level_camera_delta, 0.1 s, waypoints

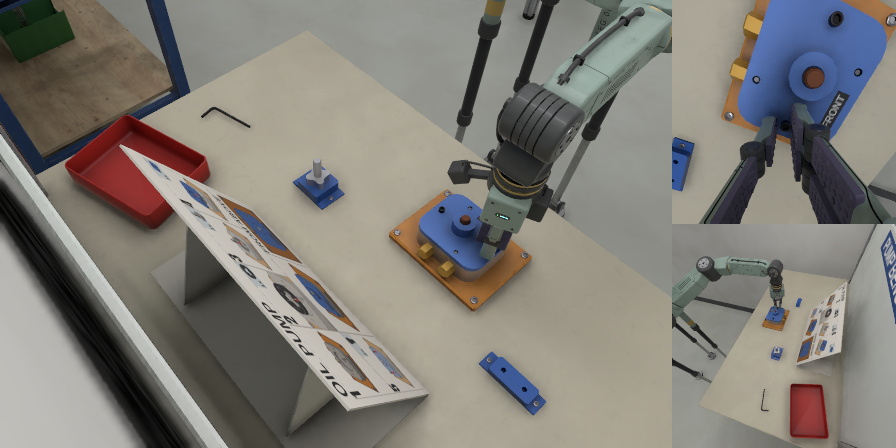R 223 692 447, 0 100 0, 44 0 90, 13. Base. Camera 766, -1 82 57, 100 1 0

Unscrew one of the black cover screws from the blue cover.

R499500500500533500500 B500500500
